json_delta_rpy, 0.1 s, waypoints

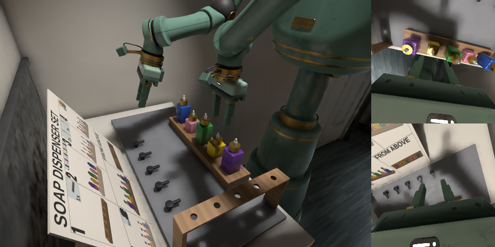R 511 -222 188, 29 -4 -96, -19 -98 -1, 38. L 333 -34 185, 0 0 -100, 0 -100 0, 45. Base. Camera 687 368 493, -42 -73 -54, -88 48 4

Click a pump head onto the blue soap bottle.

{"right": {"position": {"x": 18.0, "y": 1.6, "z": 0.0}, "rotation": {"roll": -0.7, "pitch": -2.1, "yaw": 6.5}}, "left": {"position": {"x": 0.1, "y": 0.3, "z": 0.7}, "rotation": {"roll": 0.0, "pitch": 0.0, "yaw": 0.6}}, "base": {"forward": 0.4, "left": 0.4, "turn_left": -0.1}}
